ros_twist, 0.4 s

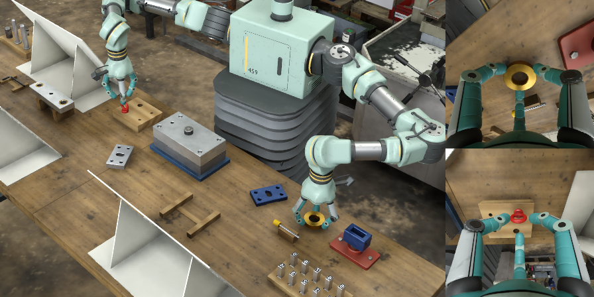R 329 -403 93, 0 -1 -100, -64 -77 0, 38, tips 0 -27 147, 23 13 147, -24 14 146. L 395 352 24, 0 0 -100, 15 99 0, 51, tips 0 33 146, 29 -17 146, -30 -17 146. Camera 1532 830 1243, -64 -44 -63, -57 82 1

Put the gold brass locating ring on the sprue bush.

right_twist: {linear: {x: 0.000, y: 0.000, z: 0.000}, angular: {x: 0.00, y: 0.00, z: 0.00}}
right_gripper: {position: 0.038}
right_thumb: {thumb_x: 0.000, thumb_y: 0.000, thumb_z: 0.000}
right_index: {index_x: 0.000, index_y: 0.000, index_z: 0.000}
right_middle: {middle_x: 0.000, middle_y: 0.000, middle_z: 0.000}
left_twist: {linear: {x: 0.001, y: 0.000, z: 0.037}, angular: {x: 0.00, y: 0.00, z: -0.02}}
left_gripper: {position: 0.036}
left_thumb: {thumb_x: 0.000, thumb_y: 0.000, thumb_z: 0.000}
left_index: {index_x: 0.000, index_y: 0.000, index_z: 0.000}
left_middle: {middle_x: 0.000, middle_y: 0.000, middle_z: 0.000}
